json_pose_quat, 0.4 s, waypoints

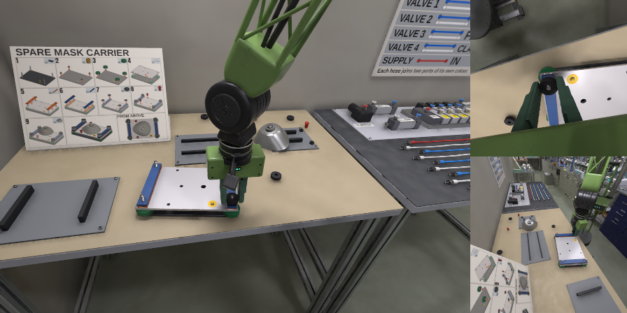R 734 128 43, 0 0 -100, 65 76 0, 28. Base. Camera 500 435 446, 49 -65 -58, -77 -64 6
{"arm": {"position": [0.734, 0.128, 0.043], "rotation": [0.000, 0.348, 0.937, -0.001], "gripper": 0.028}, "base": [0.000, 0.000, 0.000]}

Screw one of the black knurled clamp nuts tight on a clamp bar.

{"arm": {"rotation": [0.000, 0.631, 0.776, -0.001], "gripper": 0.000}}
